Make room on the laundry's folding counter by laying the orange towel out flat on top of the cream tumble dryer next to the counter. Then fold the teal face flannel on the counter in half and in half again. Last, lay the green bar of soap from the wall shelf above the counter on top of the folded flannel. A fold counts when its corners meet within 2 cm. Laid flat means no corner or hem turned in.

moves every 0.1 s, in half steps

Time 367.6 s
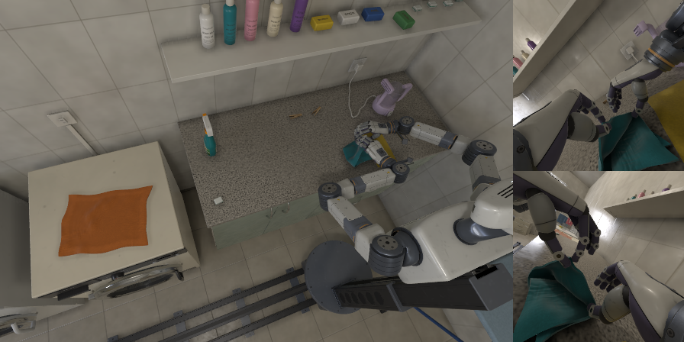C564 R667785437443581487418444512036t515521624i521573625m504572625r488573621l472575610e771734392 L665774417474583549539556426022t525465626i521449623m504407626r488406622l472405607e609761347

R497478496 L510496481500496500500
R494476497 L510498481500496500500e512500504
R493476495 L510498483500496500500e512498504
R493476495 L508498485500496500500e510500503
R493476493 L508498485e510502501
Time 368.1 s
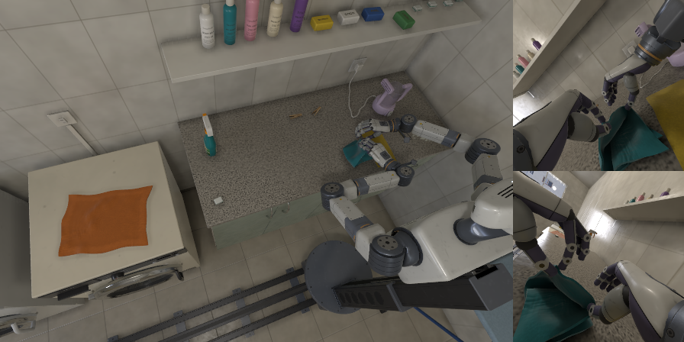C564 R666780436443581487418444511036t515521624i521573625m504572625r488573621l472575610e772730393 L667773413473583549541556428022t525465626i521449623m504407626r488406622l472405607e611761348

R493478493 L508500485500498500500
R491480493 L508498487
R491480493 L505500491
R491482493 L505500493
R495488495
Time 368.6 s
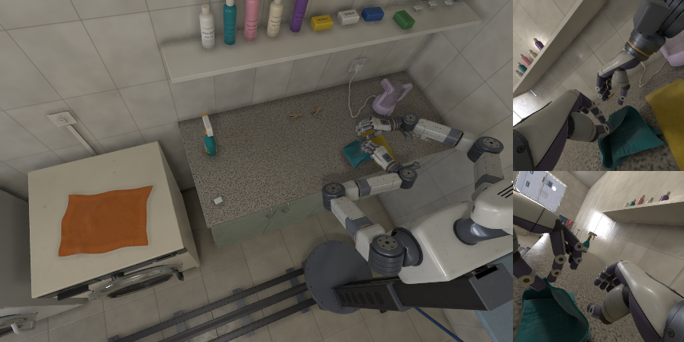C564 R664775435443581487418444511036t515521624i521573625m504572625r488573621l472575610e773728393 L668773410472583549542556428022t525465626i521449623m504407626r488406622l472405607e613762348

hold
hold
hold
hold
hold
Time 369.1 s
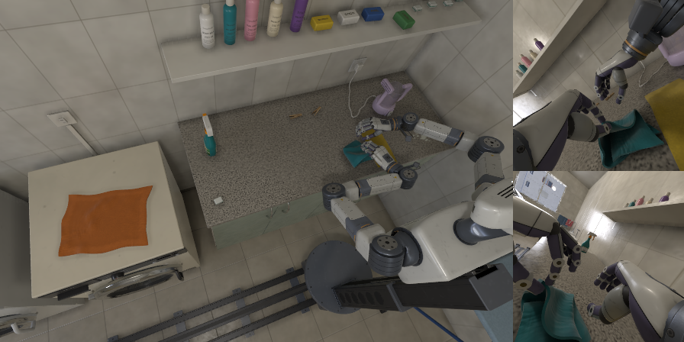C564 R664774434443581487418444511036t515521624i521573625m504572625r488573621l472575610e773727393 L669773410472583548542556428022t525465626i521449623m504407626r488406622l472405607e613762348

hold
hold
hold
hold
hold
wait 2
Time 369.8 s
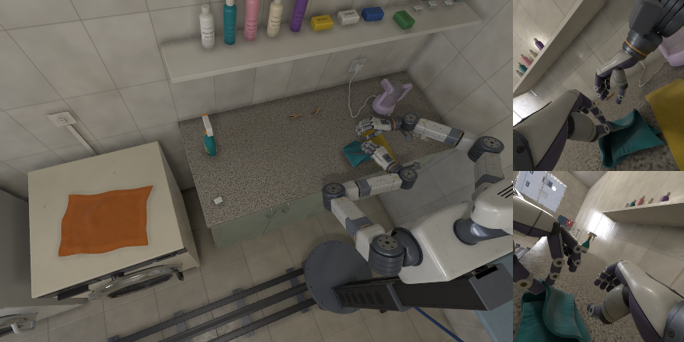C564 R664774434443581487418444511036t515521624i521573625m504572625r488573621l472575610e773727393 L669773410472583549542556428022t525465626i521449623m504407626r488406622l472405607e613762348

R522504501504506501500t500504500i500495500m500496500r500496500l501496500
R542512501508510499500
R559522499508514499500t500503500i500499500m499500500r500496500l500496500
R555530495508514499500t501512498i500495499m500498500r500498500
R543540491504516499500t500503500i500498500m500499500
